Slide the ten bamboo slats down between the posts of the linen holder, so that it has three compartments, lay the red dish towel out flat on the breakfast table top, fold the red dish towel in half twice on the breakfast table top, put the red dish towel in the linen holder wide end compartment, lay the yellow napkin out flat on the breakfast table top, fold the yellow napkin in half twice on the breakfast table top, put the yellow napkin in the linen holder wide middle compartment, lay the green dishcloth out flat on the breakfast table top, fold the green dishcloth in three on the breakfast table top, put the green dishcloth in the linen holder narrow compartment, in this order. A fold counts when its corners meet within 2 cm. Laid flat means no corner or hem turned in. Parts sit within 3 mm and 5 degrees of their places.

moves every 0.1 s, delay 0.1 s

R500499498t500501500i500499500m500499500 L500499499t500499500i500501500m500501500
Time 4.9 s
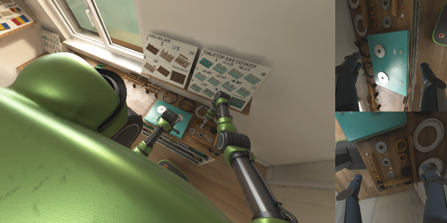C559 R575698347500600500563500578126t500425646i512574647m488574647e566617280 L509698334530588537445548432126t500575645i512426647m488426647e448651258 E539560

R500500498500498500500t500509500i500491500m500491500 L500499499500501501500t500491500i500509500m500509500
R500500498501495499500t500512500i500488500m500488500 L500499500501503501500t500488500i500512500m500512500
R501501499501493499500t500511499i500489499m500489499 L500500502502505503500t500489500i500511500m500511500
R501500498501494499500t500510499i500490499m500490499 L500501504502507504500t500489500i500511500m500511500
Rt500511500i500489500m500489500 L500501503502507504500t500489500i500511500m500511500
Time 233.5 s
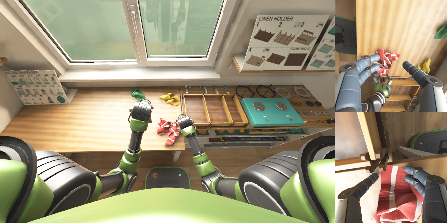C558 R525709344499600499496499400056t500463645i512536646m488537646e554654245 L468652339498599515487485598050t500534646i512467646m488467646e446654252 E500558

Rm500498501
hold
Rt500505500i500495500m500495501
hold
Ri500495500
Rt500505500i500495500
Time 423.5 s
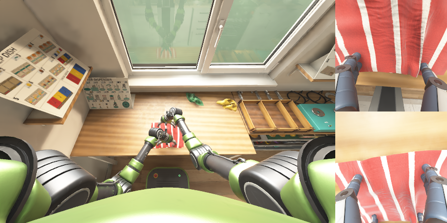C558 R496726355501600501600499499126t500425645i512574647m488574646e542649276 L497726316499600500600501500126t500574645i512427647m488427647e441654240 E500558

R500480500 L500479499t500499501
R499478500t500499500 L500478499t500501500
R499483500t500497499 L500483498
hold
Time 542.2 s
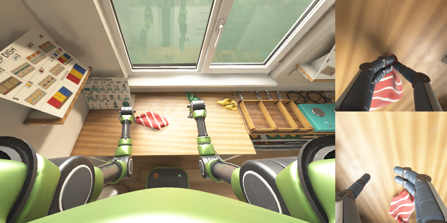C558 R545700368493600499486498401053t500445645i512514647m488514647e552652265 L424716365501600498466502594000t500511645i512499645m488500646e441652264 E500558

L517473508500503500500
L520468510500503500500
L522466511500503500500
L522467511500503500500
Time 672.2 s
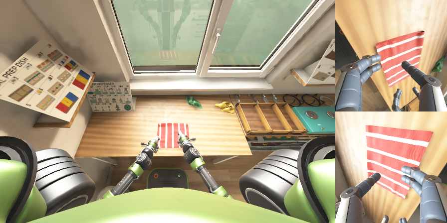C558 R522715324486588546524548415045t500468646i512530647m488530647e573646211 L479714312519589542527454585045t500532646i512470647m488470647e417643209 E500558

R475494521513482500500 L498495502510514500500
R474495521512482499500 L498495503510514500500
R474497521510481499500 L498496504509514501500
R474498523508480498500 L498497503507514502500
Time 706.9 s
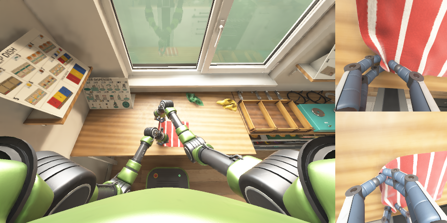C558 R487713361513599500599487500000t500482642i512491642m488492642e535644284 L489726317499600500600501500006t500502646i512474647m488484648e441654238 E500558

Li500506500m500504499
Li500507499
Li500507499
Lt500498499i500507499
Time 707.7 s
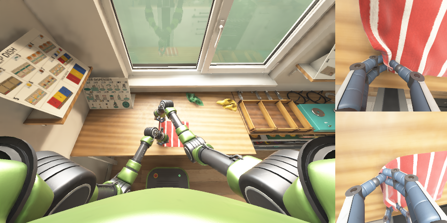C558 R487713361513599500599487500000t500482642i512491642m488492642e535644284 L489726317499600500600501500004t500504646i512482648m488485648e441654238 E500558

Lt500489494i500510496m500512495
Lt500478487i500518492m500520491
Lt500469479i500525487m500528486
Lt500471480
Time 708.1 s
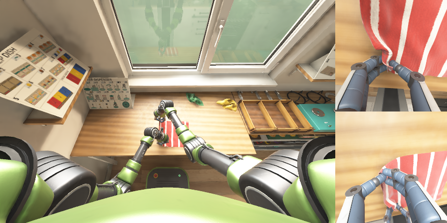C558 R487713361513599500599487500000t500482642i512491642m488492642e535644284 L489726317499600500600501500001t500503645i512485647m488486647e441654238 E500558

L500500499
L500498499
L500495500
L500491500
L499487500
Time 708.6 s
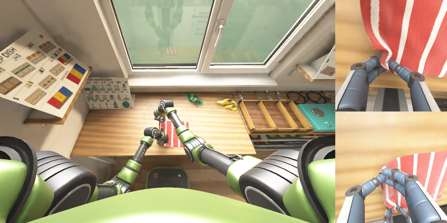C558 R487713361513599500599487500000t500482642i512491642m488492642e535644284 L489725317499600500600501500000t500503645i512485647m488486647e441654238 E500558

L499481499
L499477500
L500477499
L501480499
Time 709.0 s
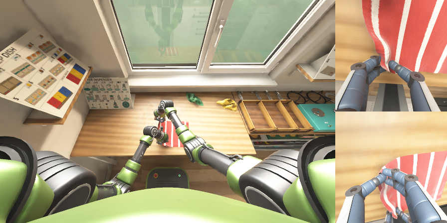C558 R487713361513599500599487500000t500482642i512491642m488492642e535644284 L489720317499600500600501500000t500503645i512485647m488486647e440654237 E500558

L501487499
hold
hold
hold
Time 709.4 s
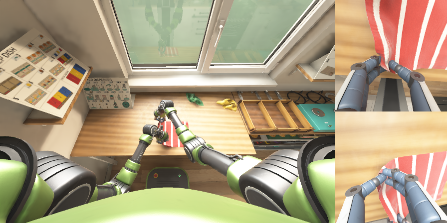C558 R487713361513599500599487500000t500482642i512491642m488492642e535644284 L489716317499600500600501500000t500503645i512485647m488486647e440654237 E500558

R503494499500500501500 L502493499
R506487499 L503487499
R510478499500500502500 L505478499
R512470499500500503500 L506471498
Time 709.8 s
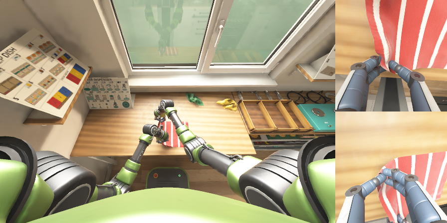C558 R487712361513599500599487500000t500482642i512491642m488492642e535644284 L490714317499600500600501500000t500503645i512485647m488486647e440654237 E500558

R513464499500500504500 L506465499500500499500
R511461499500500504500 L505462499
R509459499500500503500 L503461499
R505458501i500488492 L501460498
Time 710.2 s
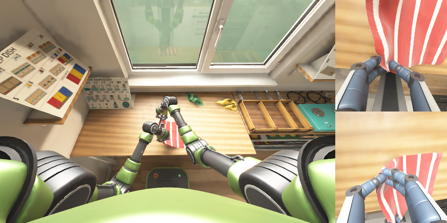C558 R491702361509600500600491500000t500482642i512491642m488492642e538646282 L491704317500600500600500500000t500503645i512485647m488486647e440654237 E500558

R502457501 L500460498
R501457501 L499461499
R500457500 L498461500
R500457499 L497461500
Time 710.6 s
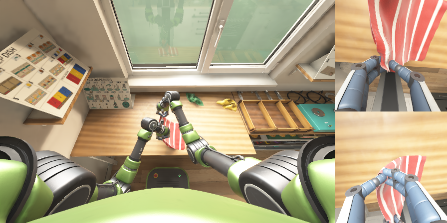C558 R492689362507600501600493500000t500482642i512491642m488492642e538645283 L491692317500600500600500500000t500503645i512485647m488486647e441654239 E500558

R497459498 L494461500
R494460498 L490462499
R488463498 L486464498
R484466497 L482467498
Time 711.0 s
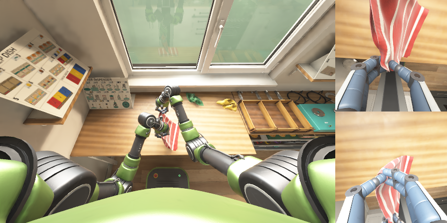C558 R491676362507600501600493500000t500482642i512491642m488492642e537644285 L490680317500600500600500500000t500503645i512485647m488486647e442654241 E500558

R482470498 L481471498
R482474499 L480476498
R483479500 L482480499
R483483500 L483484500
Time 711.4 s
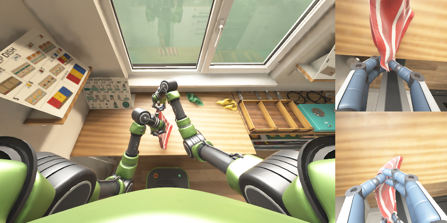C558 R486666361508600500600492500000t500482642i512491642m488492642e534641288 L484670316501600500600499500000t500503645i512485647m488486647e443654243 E500558

R486489499 L486488500
R489492499 L489492500
R493496499
L497498499
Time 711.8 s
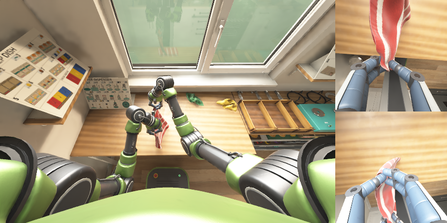C558 R481662362508600500600492500000t500482642i512491642m488492642e531639291 L479666317500600500600500500000t500503645i512485647m488486647e444654244 E500558

hold
hold
hold
hold
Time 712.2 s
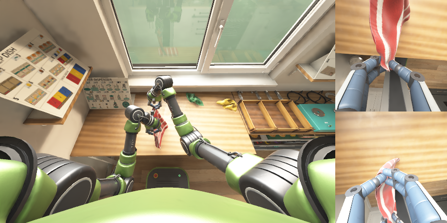C558 R480661362508600500600492500000t500482642i512491642m488492642e530639291 L478666317500600500600500500000t500503645i512485647m488486647e444654245 E500558

hold
R501499499
hold
hold
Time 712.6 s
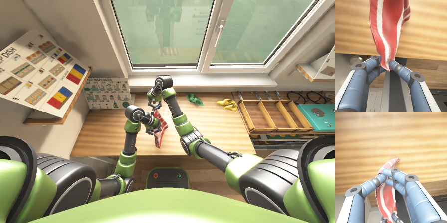C558 R480661362508600500600492500000t500482642i512491642m488492642e530639291 L478666317500600500600500500000t500503645i512485647m488486647e444654245 E500558

hold
R501498498500500503500 L501498499
R502497498500500507500 L501498499500500501500
R503496498500500512500 L502496499500500502500
R504495498500500517500 L503495499500500503500
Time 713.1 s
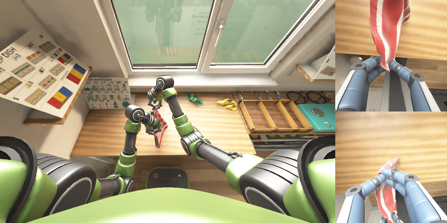C558 R480661361504600500600496500000t500483642i512491642m488492642e531639291 L478665317500600500600500500000t500503645i512485647m488486647e444654245 E500558

R505494498500500520500 L504494499500500503500
R506493498500500521500 L504495499500500503500
R505493498500500521500 L503495499500500503500
R504493498500500521500 L503495499500500503500
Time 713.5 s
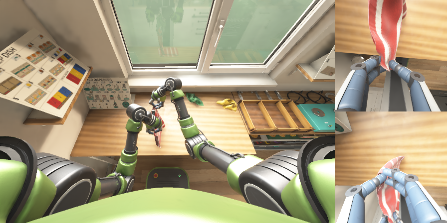C558 R481659361483599500599517500000t500483642i512491642m488492642e536642288 L479664317497600500600503500000t500503645i512485647m488486647e444654247 E500558

R503495498500500518500 L502496499500500503500
R503496498500500514500 L502497499
R502497499
hold
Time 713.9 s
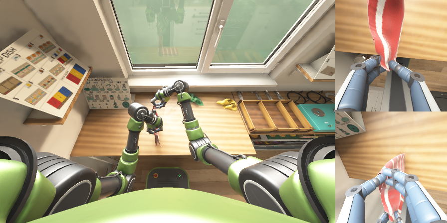C558 R481658361465594500594535500000t500483642i512491642m488492642e541645285 L479663317494600500600506500000t500503645i512485647m488486647e444654248 E500558

R500499499500500502500
hold
hold
hold
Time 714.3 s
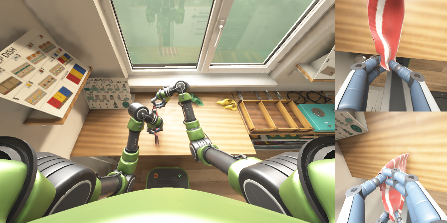C558 R481657361463593500593537500000t500483642i512491642m488492642e542645284 L479663317494600500600506500000t500503645i512485647m488486647e445654249 E500558

hold
hold
hold
hold
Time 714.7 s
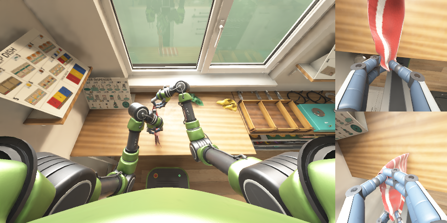C558 R481658361463593500593537500000t500483642i512491642m488492642e542645284 L479663317494600500600506500000t500503645i512485647m488486647e445654249 E500558

hold
hold
hold
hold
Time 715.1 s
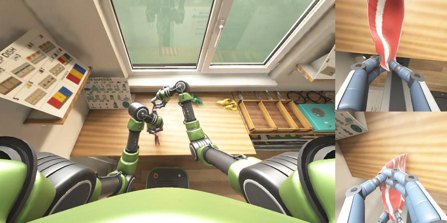C558 R481658361463593500593537500000t500483642i512491642m488492642e542645284 L479663317494600500600506500000t500503645i512485647m488486647e445654249 E500558

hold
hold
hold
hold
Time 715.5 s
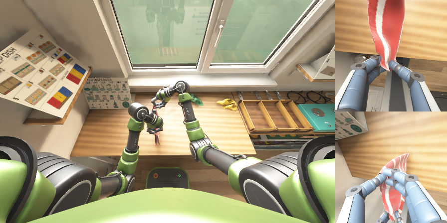C558 R481658361463593500593537500000t500483642i512491642m488492642e542645284 L479663317494600500600506500000t500503645i512485647m488486647e445654249 E500558

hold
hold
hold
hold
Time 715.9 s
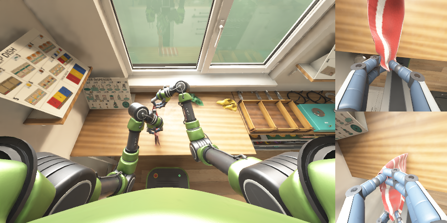C558 R481658361463593500593537500000t500483642i512491642m488492642e542645284 L479663317494600500600506500000t500503645i512485647m488486647e445654249 E500558

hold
R502501499500500502500 L501502499500500501500
R503503500500500503500 L503505498
R507507500500500506500 L507509498500500502500
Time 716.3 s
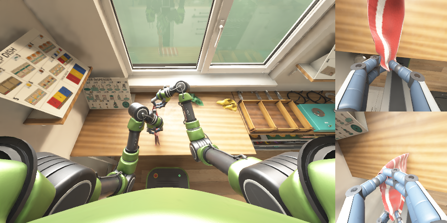C558 R482658361462592500592538500000t500483642i512491642m488492642e542645284 L480663317493600500600507500000t500503645i512485647m488486647e445654249 E500558

R511509499501500508500 L511511498500500503500
R515509498500500508500 L515511498501500503500
R519509499500500508500 L518510498501500503500
R522508499500500506500 L522509498500500503500
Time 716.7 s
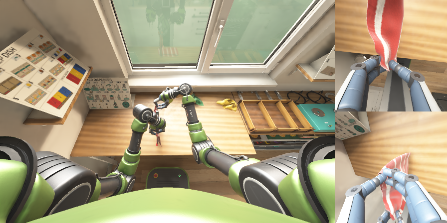C558 R485660361455589500589545500000t500483642i512491642m488492642e545647282 L483666316490600500600510500000t500503645i512485647m488486647e445654248 E500558

R525508499500500506500 L525507498500500502500
R527507499501500505500 L528505498500500502500
R529507499500500504500 L530504499
R530506500500500503500 L530504499500500501500
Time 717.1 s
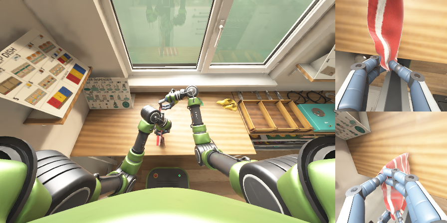C558 R492663361449586500586551500000t500483642i512491642m488492642e548648279 L490669316487599500599513500000t500503645i512485647m488486647e446654249 E500558

R530506501500500502500 L529505499500500501500
R528506500 L528506500
R527507499 L528506501
R527508498 L527507500
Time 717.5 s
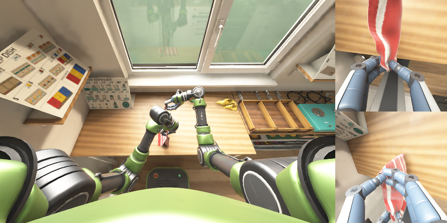C558 R501665362447585501585553500000t500483642i512491642m488492642e551649278 L500671316486599500599514500000t500503645i512485647m488486647e448654253 E500558

R527509498 L527508498
R528510498500500498500 L527509498
R528512497500500497500 L528511499
R529514498500500496500 L529513499
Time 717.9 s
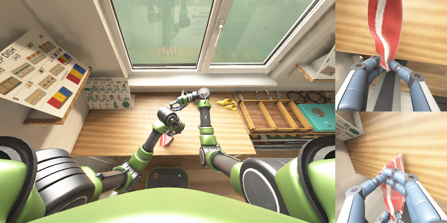C558 R510668361448585500585552500000t500483642i512491642m488492642e554649277 L508673317486599500599514500000t500503645i512485647m488486647e451654255 E500558

R528515498500500496500 L528515499
R520511499 L520511499
R511506499500500498500 L511507499
L504502499
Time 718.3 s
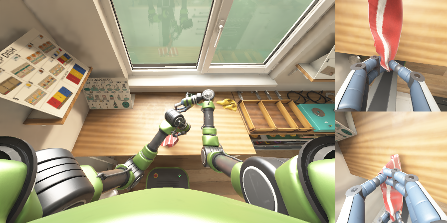C558 R518673361451587500587549500000t500483642i512491642m488492642e555649276 L516678317486599499599514500000t500503645i512485647m488486647e454653257 E500558

hold
hold
hold
hold
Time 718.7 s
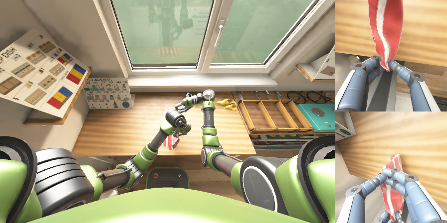C558 R519673361451587500587549500000t500483642i512491642m488492642e556649276 L517678317486599500599514500000t500503645i512485647m488486647e454653257 E500558

hold
R499499499
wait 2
R507505499500500498500 L507506499
R515511499500500497500 L516513499
R521518499500500495500 L522519499500500499500
R523521500500500494500 L523522499
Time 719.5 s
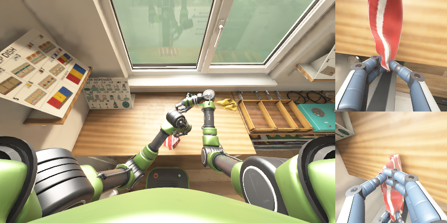C558 R521674361453588500588547500000t500483642i512491642m488492642e556649276 L519680317486599500599514500000t500503645i512485647m488486647e455653257 E500558

R521523499500500493500 L521524500501500498500
R519524498500500493500 L518525500501500497500
R517523498500500493500 L516525499
R515522498500500494500 L515524498500500497500
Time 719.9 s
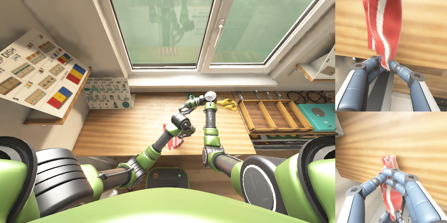C558 R527681361458591500591542500000t500483642i512491642m488492642e557649276 L526687317487599500599513500000t500503645i512485647m488486647e456653258 E500558

R514521499500500494500 L513523498500500497500
R512520499500500495500 L512521498
R511518499500500495500 L511520498500500497500
R510516498500500495500 L510518499
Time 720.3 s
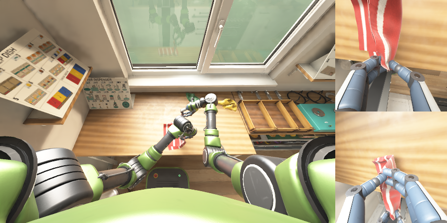C558 R532689361464593500593536500000t500483642i512491642m488492642e558649275 L530695317490600500600510500000t500503645i512485647m488486647e457652258 E500558

R508514498500500496500 L508515499500500497500
R506511498500500496500 L506511499
R504507499 L503506499
L501503499
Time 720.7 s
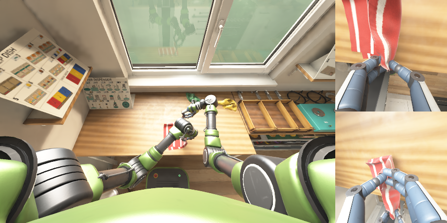C558 R536694361468595500595532500000t500483642i512491642m488492642e558649275 L534700317493600499600507500000t500503645i512485647m488486647e457652258 E500558

hold
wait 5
L498499499
hold
hold
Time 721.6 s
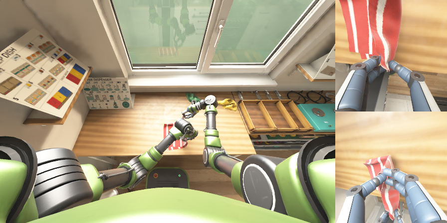C558 R536695361470595500595530500000t500483642i512491642m488492642e558649275 L534701317493600500600507500000t500503645i512485647m488486647e457652258 E500558

hold
hold
R498494498 L498494498
R496488498 L497487498
R493478499 L494477499
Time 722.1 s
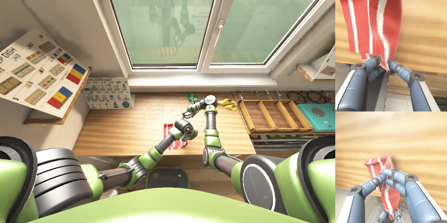C558 R536695361470595500595530500000t500483642i512491642m488492642e558649275 L534701317493600500600507500000t500503645i512485647m488486647e457652258 E500558

R491469500 L492469500
R490464500 L490464500
R491461500 L490461500
R492459500 L491459499
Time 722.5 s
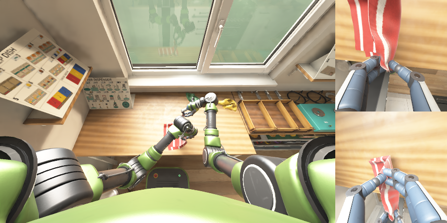C558 R534686361470595500595530500000t500483642i512491642m488492642e557649276 L532692317493600500600507500000t500503645i512485647m488486647e457652258 E500558

R493457500500500499500 L492458499500500499500
R495456499 L493457498
R496457499500500498500 L494457498500500498500
R497462498500500498500 L496461498500500498500
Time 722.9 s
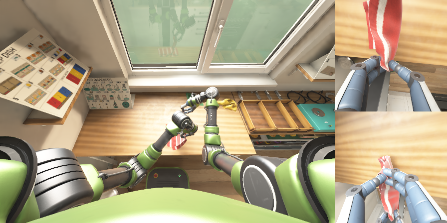C558 R532673361470595500595530500000t500483642i512491642m488492642e557648278 L529680317494600500600506500000t500503645i512485647m488486647e457652259 E500558

R497467499500500497500 L498466499500500498500
R499473499500500497500 L500473500500500498500
R502477499500500496500 L502478500500500498500
R505482499500500496500 L506483500500500498500
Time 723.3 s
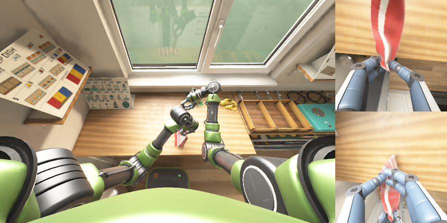C558 R531663361473596500596527500000t500483642i512491642m488492642e557647281 L529668317497600500600503500000t500503645i512485647m488486647e459651261 E500558

R507485499500500495500 L509486499500500498500
R508490498 L510490498500500498500
R507494498500500496500 L509494499500500498500
R504497498
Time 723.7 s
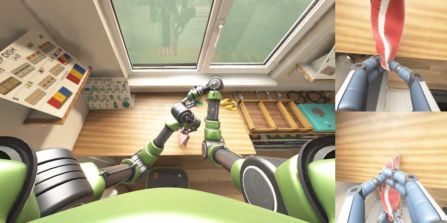C558 R534658361477597500597523500000t500483642i512491642m488492642e557646284 L531663317499600500600501500000t500503645i512485647m488486647e462651263 E500558

L502499499
hold
hold
hold
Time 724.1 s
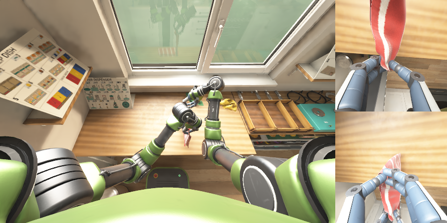C558 R535657361479598500598521500000t500483642i512491642m488492642e557646284 L533663317500600500600500500000t500503645i512485647m488486647e462650264 E500558

hold
R500499499
hold
hold
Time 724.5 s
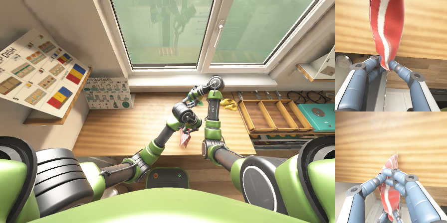C558 R535657361480598500598520500000t500483642i512491642m488492642e557646284 L533663317500600500600500500000t500503645i512485647m488486647e462650264 E500558

hold
hold
hold
hold
